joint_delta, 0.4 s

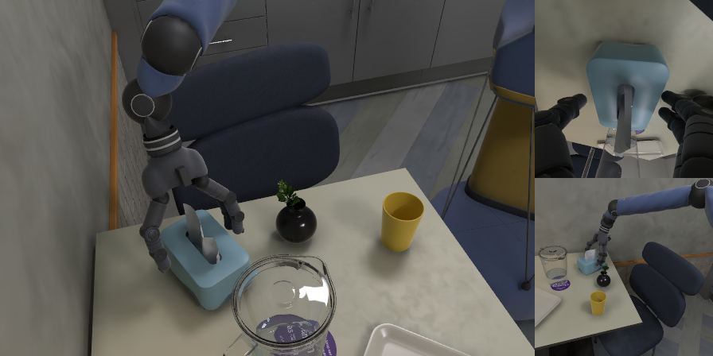R joints -58 134 34 72 -40 43 -32, 945 -526 80, 19 36 -91, -93 36 -5, 123, tips 0 -74 176, 15 72 178, -15 72 178. Torso joints 495. Camera 1302 -130 716, -60 -40 -69, -52 86 -5

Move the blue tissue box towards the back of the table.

R492500502502508494504501t500500501i500501500m500499500
